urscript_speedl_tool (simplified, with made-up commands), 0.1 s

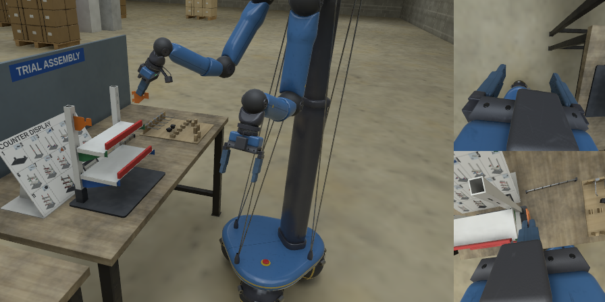R -347 440 1494, -48 87 13, 27 0 96, 2. L 59 530 973, -17 94 -30, -90 -3 42, 94. Base. Camera 1537, 2 42 91, 100 -4 0

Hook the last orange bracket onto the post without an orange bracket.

right: speedl(in_tool([0.026, -0.100, -0.030, 0.00, 0.00, 0.00]), a=5)
right: rq_move(255)
left: speedl(in_tool([0.000, 0.000, 0.000, 0.00, 0.00, 0.00]), a=5)
left: rq_move(0)
set_base([0.000, 0.000, 0.00])
